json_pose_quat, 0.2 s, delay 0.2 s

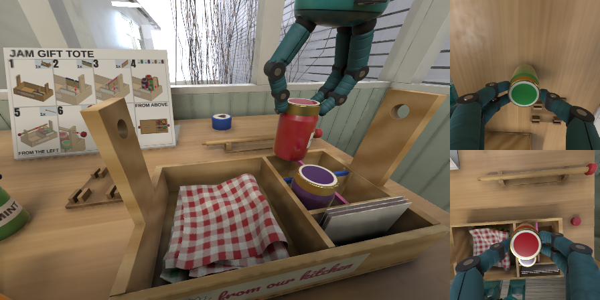R 399 -164 179, 19 0 -98, 0 -100 0, 43, tips 0 -30 145, 12 30 147, -12 30 147. L 400 301 88, 0 -10 -99, 100 0 0, 43, tips 0 30 145, 12 -31 147, -12 -29 146. Base. Head -10 30. Camera 197 -16 228, 85 -15 -50, -17 -99 0
{"right": {"position": [0.399, -0.164, 0.179], "rotation": [0.001, 0.995, -0.002, 0.097], "gripper": 0.043, "thumb": [0.000, -0.030, 0.145], "index": [0.012, 0.030, 0.147], "middle": [-0.012, 0.030, 0.147]}, "left": {"position": [0.400, 0.301, 0.088], "rotation": [0.035, 0.707, 0.706, -0.038], "gripper": 0.043, "thumb": [0.000, 0.030, 0.145], "index": [0.012, -0.031, 0.147], "middle": [-0.012, -0.029, 0.146]}, "base": [0.000, 0.000, 0.000], "head": [-0.173, 0.522]}

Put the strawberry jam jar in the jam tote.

{"right": {"position": [0.395, -0.166, 0.172], "rotation": [0.001, 0.996, -0.002, 0.094], "gripper": 0.028, "thumb": [0.000, -0.009, 0.138], "index": [0.012, 0.011, 0.142], "middle": [-0.012, 0.012, 0.142]}, "left": {"gripper": 0.028, "thumb": [0.000, 0.008, 0.139], "index": [0.012, -0.013, 0.142], "middle": [-0.012, -0.012, 0.142]}, "head": [-0.175, 0.522]}
